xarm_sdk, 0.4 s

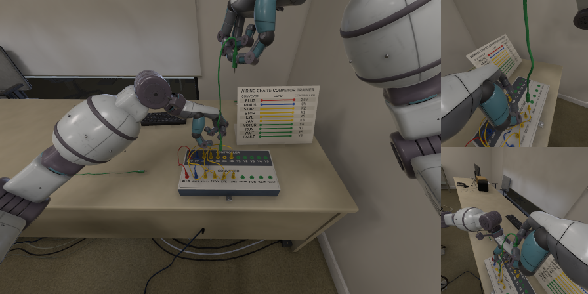R 613 -32 504, -19 29 -94, 76 65 5, 0, tips 24 43 132, 27 69 135, 9 55 79. L 632 18 242, -27 -27 -92, -71 70 0, 12, tips 24 -35 133, 26 -81 135, 8 -54 93. Base. Head 0 45. Camera 225 0 627, 71 0 -71, 0 -100 0
right.set_servo_cartesian([612.8, -31.9, 503.9, 177.1, -20.3, 131.5])
right.set_gripper_position(0)
right.move_thumb(24.0, 43.3, 132.5)
right.move_index(27.4, 68.7, 135.0)
right.move_middle(8.5, 55.4, 78.6)
left.set_servo_cartesian([631.8, 17.6, 241.6, 179.9, -22.6, -134.5])
left.set_gripper_position(86)
left.move_thumb(23.8, -35.3, 133.4)
left.move_index(25.9, -81.1, 135.3)
left.move_middle(8.2, -54.3, 93.0)
base.move(0.0, 0.0, 0.0)
head.move(-0.1, 45.1)

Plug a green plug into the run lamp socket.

right.set_servo_cartesian([612.8, -31.7, 504.0, 177.1, -20.3, 131.5])
right.move_thumb(25.1, 54.8, 127.3)
right.move_index(29.4, 57.6, 128.7)
right.move_middle(8.5, 55.4, 78.5)
left.set_servo_cartesian([614.9, 10.4, 249.3, 179.5, -20.9, -134.0])
left.set_gripper_position(83)
left.move_thumb(23.9, -35.4, 133.4)
left.move_index(25.9, -81.2, 135.2)
left.move_middle(8.2, -54.4, 93.1)
base.move(-0.1, 0.0, 0.0)
